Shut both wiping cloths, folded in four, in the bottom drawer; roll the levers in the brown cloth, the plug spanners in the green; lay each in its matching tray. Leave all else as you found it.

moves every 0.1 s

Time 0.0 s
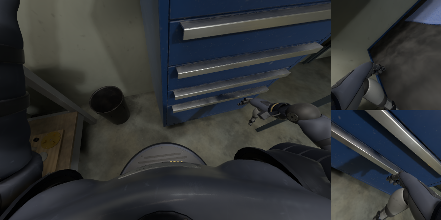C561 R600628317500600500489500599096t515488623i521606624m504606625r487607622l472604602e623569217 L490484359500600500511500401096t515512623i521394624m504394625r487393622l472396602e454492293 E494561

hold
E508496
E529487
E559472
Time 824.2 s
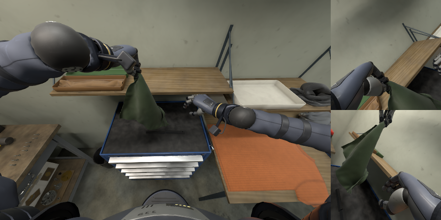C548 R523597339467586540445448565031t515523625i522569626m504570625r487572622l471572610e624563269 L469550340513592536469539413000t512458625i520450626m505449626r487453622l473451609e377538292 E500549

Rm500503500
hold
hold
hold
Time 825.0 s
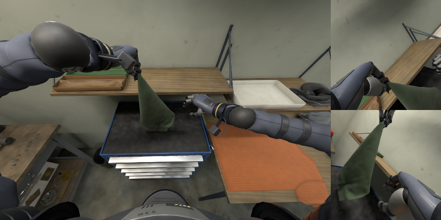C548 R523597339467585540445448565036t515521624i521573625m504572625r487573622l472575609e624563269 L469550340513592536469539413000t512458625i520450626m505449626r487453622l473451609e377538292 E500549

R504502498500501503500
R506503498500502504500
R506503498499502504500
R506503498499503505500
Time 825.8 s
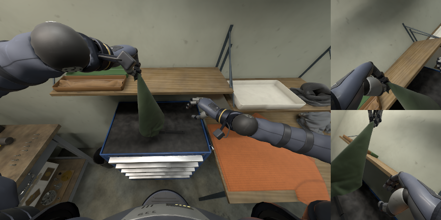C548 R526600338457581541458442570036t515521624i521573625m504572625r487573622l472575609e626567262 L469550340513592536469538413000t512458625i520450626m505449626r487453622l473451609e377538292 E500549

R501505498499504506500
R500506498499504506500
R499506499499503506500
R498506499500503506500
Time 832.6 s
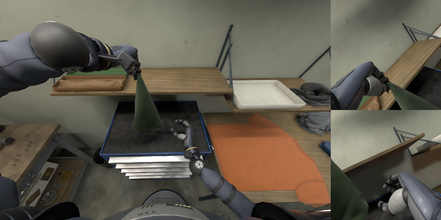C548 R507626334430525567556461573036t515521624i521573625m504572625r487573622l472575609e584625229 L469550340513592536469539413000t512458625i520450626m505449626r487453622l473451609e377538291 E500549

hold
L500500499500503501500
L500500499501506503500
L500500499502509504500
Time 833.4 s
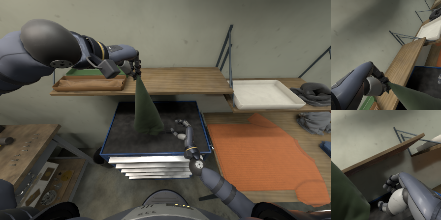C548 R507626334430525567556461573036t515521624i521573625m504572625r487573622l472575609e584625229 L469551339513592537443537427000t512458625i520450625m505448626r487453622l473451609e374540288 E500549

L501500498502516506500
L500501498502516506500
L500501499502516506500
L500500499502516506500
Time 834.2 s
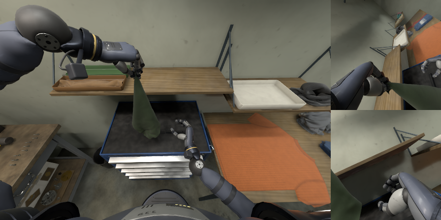C548 R507626334430525567556461573036t515521624i521573625m504572625r487573622l472575609e584625229 L469551338513592536412527462000t511458625i520450625m505448626r487453622l473451609e372542285 E500549

L500500498502516506500
L500500499502516506500
L500500499502516506500
L500500499502516506500
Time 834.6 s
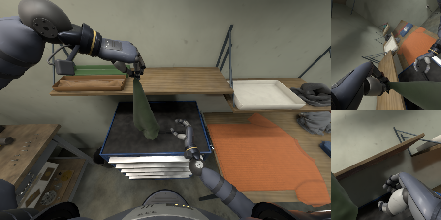C548 R507626334430525567556461573036t515521624i521573625m504572625r487573622l472575609e584625228 L469551337513592536403519488000t511458625i520450625m505448626r487453622l473451609e373543288 E500549

L501500499502516506500
L501500499502515506500
L500499499502515507500
L500499499503516507500
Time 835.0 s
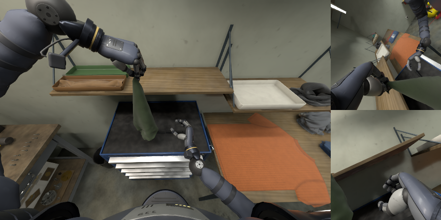C548 R507626334430525567556461573036t515521624i521573625m504572625r487573622l472575609e584625229 L469551337513592536401509511000t511458625i520450625m505448626r487453622l473451609e376543291 E500549

L501500499503516506500
L501501499502516506500e509497509
L501500499502515506500
L501500499502515506500
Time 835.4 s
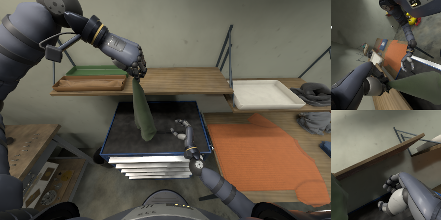C548 R507626334430525567556461573036t515521624i521573625m504572625r487573622l472575609e584625228 L469551336513592536406500534000t511458625i520450625m505448626r487453622l473451609e380542295 E500549

L501500499502516507500
L501499500502516507500
L501499500502516506500
L500500499502515506500
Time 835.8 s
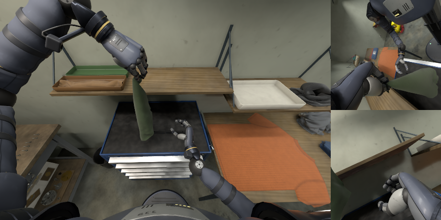C548 R507626334430525567556461573036t515521624i521573625m504572625r487573622l472575609e583625228 L469551336514592536418490556000t511458625i520450625m505448626r487453622l473451609e386541300 E500549

L500500499502515506500
L500500499502516507500e512493508
L501500499502516507500
L501500499502515506500
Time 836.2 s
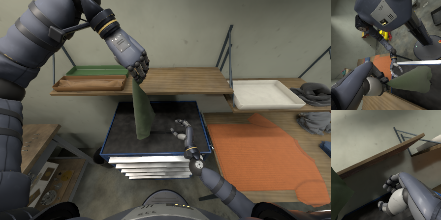C548 R507626334430525567556461573036t515521624i521573625m504572625r487573622l472575609e584625229 L469551336513592536432482571000t511458625i520450625m505448626r487453622l473451609e391539304 E500549

L501500500502515506500
L500499500502516507500
L501500499502516507500
L501500499502514506500
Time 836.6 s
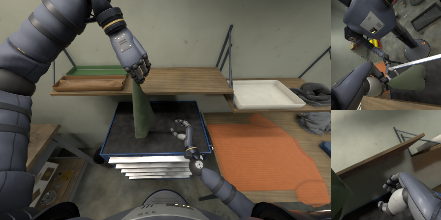C548 R507626334430525567556461573036t515521624i521573625m504572625r487573622l472575609e584625228 L470551336513593536455474585000t511458625i520451625m505447626r487453622l473451609e397537307 E500549

L501500500502512505500e506489501
L500499500502510504500
L500499499501508503500e503490499
Re503499502 L500500499
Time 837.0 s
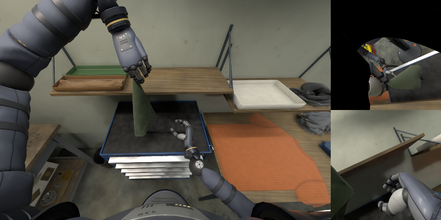C548 R507626334430525567556461573036t515521624i521573625m504572625r487573622l472575609e584625229 L470551336513592536468470590000t511458625i520451625m505447626r487453622l473451609e399533308 E500549

hold
hold
hold
hold
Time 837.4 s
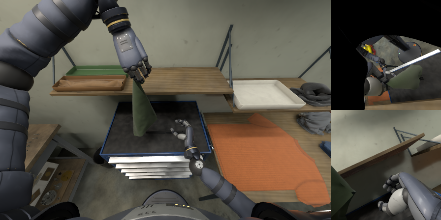C548 R507626334430525567556461573036t515521624i521573625m504572625r487573622l472575609e584625229 L470551336513593536468470590000t511458625i520451625m505447626r487453622l473451609e399533307 E500549

L500500499501501500500
hold
L500499500500500500500
hold
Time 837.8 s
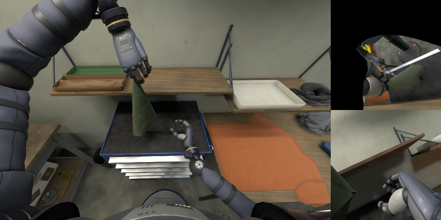C548 R507626334430525567556461573036t515521624i521573625m504572625r487573622l472575609e584625229 L470551336513592536469469590000t511458625i520451625m505447626r487453622l473451609e399533307 E500549

hold
hold
hold
hold
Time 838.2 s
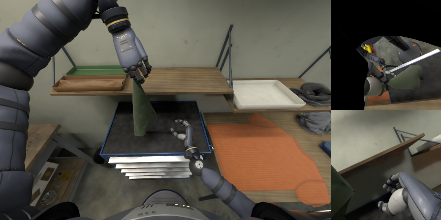C548 R507626334430525567556461573036t515521624i521573625m504572625r487573622l472575609e584625229 L470551336513592536469469590000t511458625i520451625m505447626r487453622l473451609e399533307 E500549

hold
hold
hold
hold
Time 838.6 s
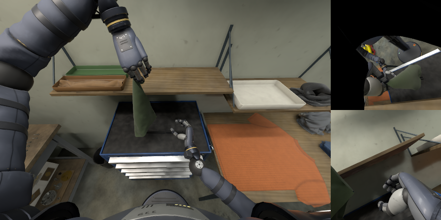C548 R507626334430525567556461573036t515521624i521573625m504572625r487573622l472575609e584625229 L470551336513592536469469590000t511458625i520451625m505447626r487453622l473451609e399533307 E500549

hold
hold
hold
hold
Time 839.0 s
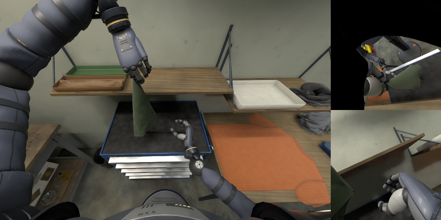C548 R507626334430525567556461573036t515521624i521573625m504572625r487573622l472575609e584625229 L470551336513592536469469590000t511458625i520451625m505447626r487453622l473451609e399533307 E500549

hold
hold
hold
hold
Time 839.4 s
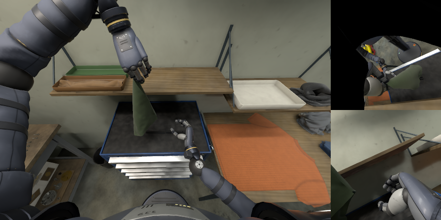C548 R507626334430525567556461573036t515521624i521573625m504572625r487573622l472575609e584625229 L470551336513592536469469590000t511458625i520451625m505447626r487453622l473451609e399533307 E500549

hold
hold
R502501501499500498500m500501500
R505503502497499496500
R507504502495498493500
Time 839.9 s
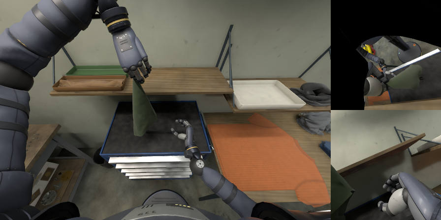C548 R508627335430528566555461574037t515521624i521573625m504573625r487573622l472575609e586624230 L470551336513592536469469590000t511458625i520451625m505447626r487453622l473451609e399533307 E500549

R509505503494498491500 L500500500
R510506504494498490500 L498500500
R510507505493497490500 L495500500500499500500
R510507504492497489500 L491500500500498499500
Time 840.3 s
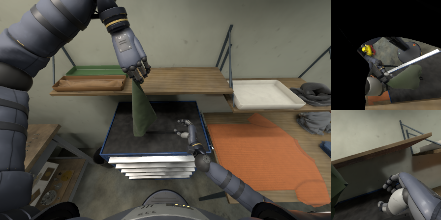C548 R512630336433544560546461580037t515521624i521573625m504573625r487573622l472575609e593620235 L469551336513592536468469590000t511458625i520451625m505447626r487453622l473451609e398533307 E500549

R509507504492497488500 L488500500500498499500
R508507505492497488500 L485500499499498499500
R507507506493497489500 L484500499499498499500
R507508506493497489500 L484500500500497499500
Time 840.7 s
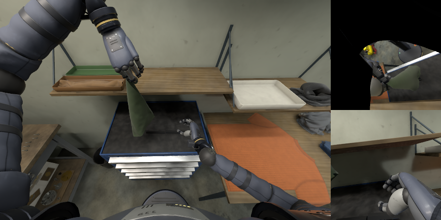C548 R516634338440561552536463586037t515521624i521573625m504573625r487573622l472575609e601614244 L463551336513592536465471589000t511458625i520451625m505447626r487453622l473451609e394534305 E500549

R507509505492498488500 L484500500
R506509505492498488500 L484499500499498500500
R505509506492497489500e507487523 L484499500499497499500
R504509506492497489500e506488523 L484500500500497499500
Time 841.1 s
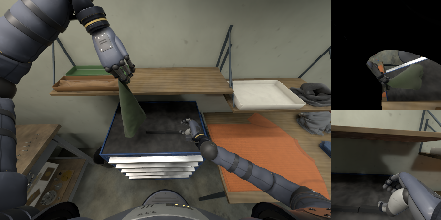C548 R519638340449576541527468591037t515521624i521573625m504573625r487573622l472575609e605609253 L456551336513592536461471587000t511458625i520451625m505447626r487453622l473451609e389536302 E500549

R504508506492497489500 L484501499500498499500
R503508505493497489500 L484501499499498499500
R503508505493497489500 L485500500499497499500e489501491
R503509504492497489500 L485499500500497499500e489499490
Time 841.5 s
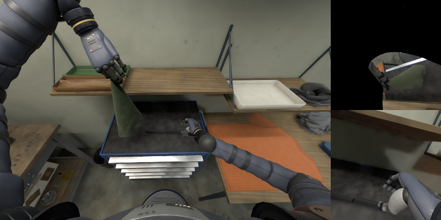C548 R521643342461587530518475595037t515521624i521573625m504573625r487573622l472575609e605606262 L449551336513592536457473586000t511458625i520451625m505448626r487453622l473451609e384537298 E500549

R503509504492497488500 L484499499500497499500
R502510505492497488500 L484500500
R502510506493498489500 L485500501499498499500
R501511506493498489500 L486500501499497499500
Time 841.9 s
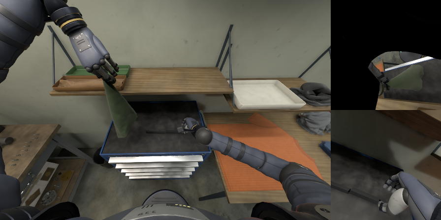C548 R523647344476595519511484598037t515521624i521573625m504573625r487573622l472575609e602604269 L442551336513592536454474585000t511458625i520451625m505448626r487453622l473451609e380537294 E500549

R501513506492497489500 L488500500
R501516505492497489500 L490499500500498500500
R501518505493497489500 L493499500
R500521505493498490500e486500515
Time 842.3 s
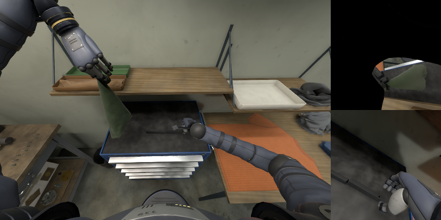C548 R524654346492599507505494600037t515521624i521573625m504573625r487573622l472575609e597604276 L438551336513592536451474583000t511458625i520451625m505448626r487453622l473451609e378538292 E500549

R500522505494498491500 L499500500
R499521503
R499518501
R500511500500500500500
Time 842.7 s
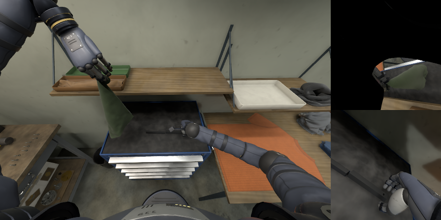C548 R524663347500600501503499600037t515521624i521573625m504573625r487573622l472575609e593606279 L438551336513592536451474583000t511458625i520451625m505448626r487453622l473451609e378538292 E500549

hold
hold
hold
hold
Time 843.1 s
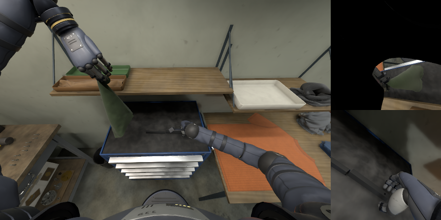C548 R524664347500600501503499600037t515521624i521573625m504573625r487573622l472575609e592606279 L438551336513592536451474583000t511458625i520451625m505448626r487453622l473451609e378538292 E500549

hold
hold
hold
hold
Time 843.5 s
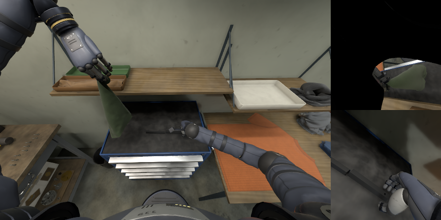C548 R524664347500600501503499600037t515521624i521573625m504573625r487573622l472575609e592606279 L438551336513592536451474583000t511458625i520451625m505448626r487453622l473451609e378538292 E500549

hold
hold
hold
hold
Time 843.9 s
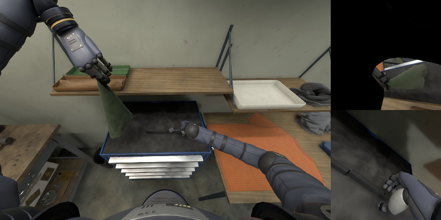C548 R524664347500600501503499600037t515521624i521573625m504573625r487573622l472575609e592606279 L438551336513592536451474583000t511458625i520451625m505448626r487453622l473451609e378538292 E500549

hold
hold
hold
hold
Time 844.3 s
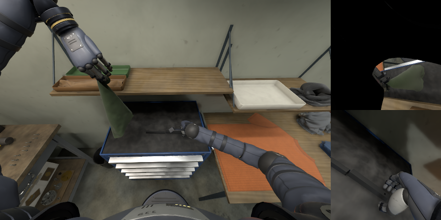C548 R524664347500600501503499600037t515521624i521573625m504573625r487573622l472575609e592606279 L438551336513592536451474583000t511458625i520451625m505448626r487453622l473451609e378538292 E500549

hold
hold
hold
hold
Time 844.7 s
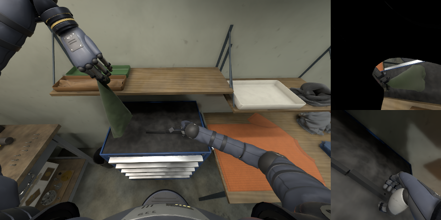C548 R524664347500600501503499600037t515521624i521573625m504573625r487573622l472575609e592606279 L438551336513592536451474583000t511458625i520451625m505448626r487453622l473451609e378538292 E500549

hold
hold
hold
hold
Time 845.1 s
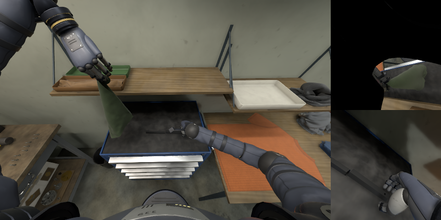C548 R524664347500600501503499600037t515521624i521573625m504573625r487573622l472575609e592606279 L438551336513592536451474583000t511458625i520451625m505448626r487453622l473451609e378538292 E500549

hold
hold
hold
hold
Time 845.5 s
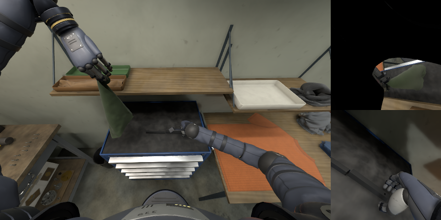C548 R524664347500600501503499600037t515521624i521573625m504573625r487573622l472575609e592606279 L438551336513592536451474583000t511458625i520451625m505448626r487453622l473451609e378538292 E500549

hold
hold
hold
hold
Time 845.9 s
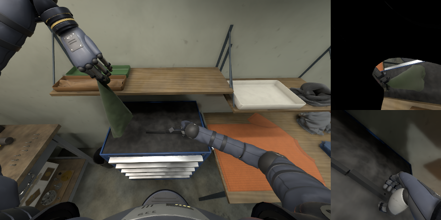C548 R524664347500600501503499600037t515521624i521573625m504573625r487573622l472575609e592606279 L438551336513592536451474583000t511458625i520451625m505448626r487453622l473451609e378538292 E500549

hold
hold
hold
hold
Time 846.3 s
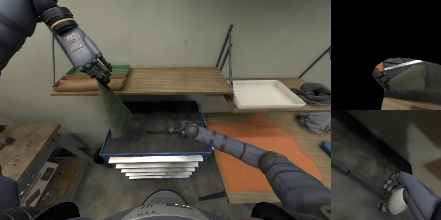C548 R524664347500600501503499600037t515521624i521573625m504573625r487573622l472575609e592606279 L438551336513592536451474583000t511458625i520451625m505448626r487453622l473451609e378538292 E500549

hold
hold
hold
hold
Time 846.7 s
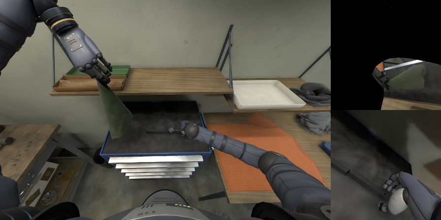C548 R524664347500600501503499600037t515521624i521573625m504573625r487573622l472575609e592606279 L438551336513592536451474583000t511458625i520451625m505448626r487453622l473451609e378538292 E500549

hold
Rt500505500i500496500m500495500r500494500l500495500
R499500500
R498500500i500496500m500495500r500494500l501495500
R497500499t500504500i500496500m500495500r500494500l501495500
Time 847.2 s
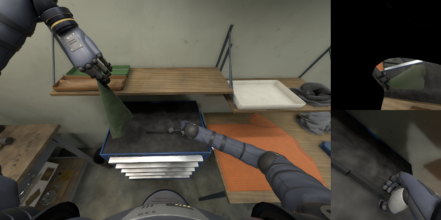C548 R523664347500600501503499600027t515526624i521568625m504568625r487567622l472570609e592606279 L438551336513592536451474583000t511458625i520451625m505448626r487453622l473451609e378538292 E500549

Ri500496500m500495500r500494500l500495500
Rt500503500i500496500m500495500r500494500l500495500
Rt500499500i500496500m500499500r500494500l500495500
Rt500503499i500499500m500499499r500499500
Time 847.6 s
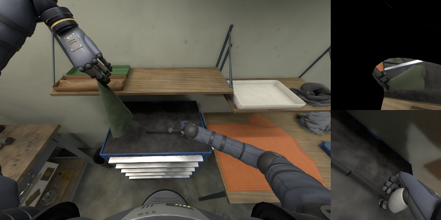C548 R523664347500600501503499600024t515526624i521565625m504565626r487559622l472563609e592606279 L438551336513592536451474583000t511458625i520451625m505448626r487453622l473451609e378538292 E500549

Rt500509498i500498499m500498499
Rt501515496i500496498m500497498
Ri500494498m500496499
Rt501513497m500495499r500499500l500499500
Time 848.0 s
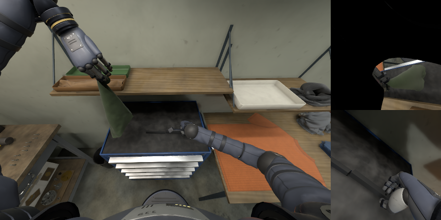C548 R523664347500600501503499600021t515530624i521565625m504565625r487561622l472562609e592606279 L438551336513592536451474583000t511458625i520451625m505448626r487453622l473451609e378538292 E500549

Ri499493498
Rm501494498
Ri499492499
Rt500510498i500494499r500499500
R500501501t500505499i500497500m500496499
R500501503500499500500
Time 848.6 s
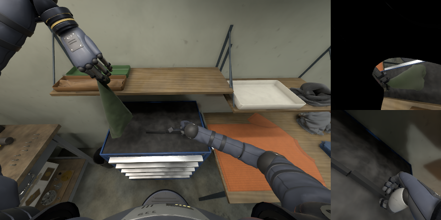C548 R523664347500600501503499600020t515529624i521564625m504564625r487559622l472561609e592606279 L438551336513592536451474583000t511458625i520451625m505448626r487453622l473451609e378538292 E500549

R500501505
R500501509500497500500
R500501512501496499500
R501501514501496499500
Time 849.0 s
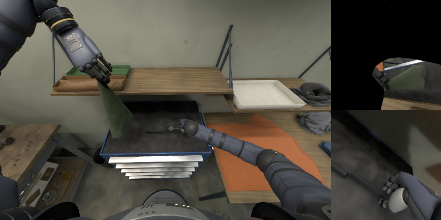C548 R523664351500600502498498600021t515528624i521564625m504564626r487559622l472561609e591605281 L438551336513592536451474583000t511458625i520451625m505448626r487453622l473451609e378538292 E500549

R501502513501496500500
R500502510501497500500
R500501506500498500500
R500501503500499500500t501508498m500498499
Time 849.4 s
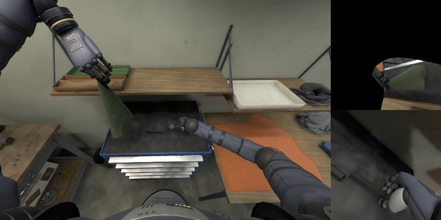C548 R523664355500600502494498600021t515528624i521564625m504564626r487559622l472561609e591604283 L438551336513592536451474583000t511458625i520451625m505448626r487453622l473451609e378538292 E500549

hold
hold
Rm500497499
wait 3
R500502501500501500500
R500502501499503500500
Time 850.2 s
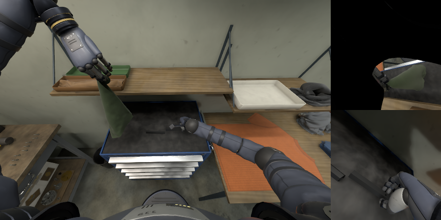C548 R523664355500600502494498600020t515529624i521564625m504564625r487559622l472561609e590604283 L438551336513592536451474583000t511458625i520451625m505448626r487453622l473451609e378538292 E500549

R499502501499504500500
R497502501499505500500
R490502501499505500500
R483502500500504500500e485504507
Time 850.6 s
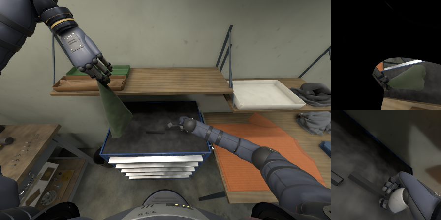C548 R522664355500600501501499600020t514529624i521564625m504564625r487559622l472561609e587606284 L438551336513592536451474583000t511458625i520451625m505448626r487453622l473451609e378538292 E500549

R479502499
R478503499500501500500
R478503499
R479503499
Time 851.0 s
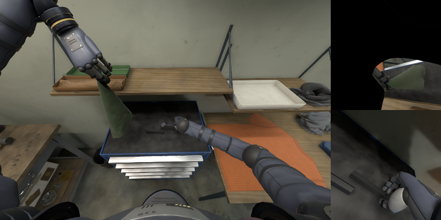C548 R513664355500600502503498600020t515529624i521564625m504564625r487559622l472561609e581608286 L438551336513592536451474583000t511458625i520450625m505448626r487453622l473451609e378538292 E500549

R479502499
R480502499t502507499i500497499
R481502498
R482501498
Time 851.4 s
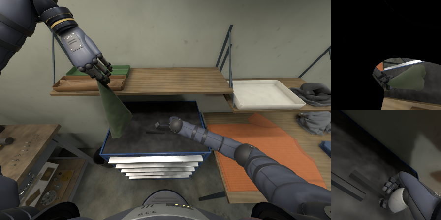C548 R505664355500600502503498600020t515529624i521565625m504564625r487559622l472561609e574609288 L438551336513592536451474583000t511458625i520450625m505448626r487453622l473451609e378538292 E500549

R485501498
R489502498
R494502499
hold
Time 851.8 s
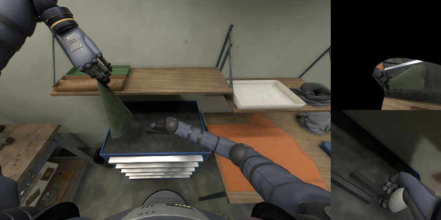C548 R501664355500600502503498600020t516529624i521565625m504564625r487559622l472561609e570610289 L438551336513592536451474583000t511458625i520450625m505448626r487453622l473451609e378538292 E500549

R499501499
hold
hold
R496502498499499500500
R493502497499498500500e498498503
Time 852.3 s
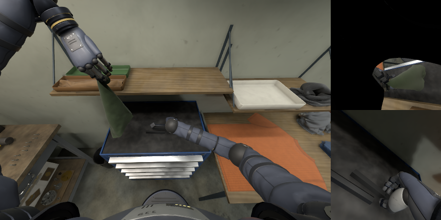C548 R499664354500600501502499600020t516529624i521565625m504564625r487559622l472561609e570610289 L438551336513592536451474583000t511458625i520450625m505448626r487453622l473451609e378538292 E500549

R491502496500497500500
R491502496500497500500
R493502497
hold
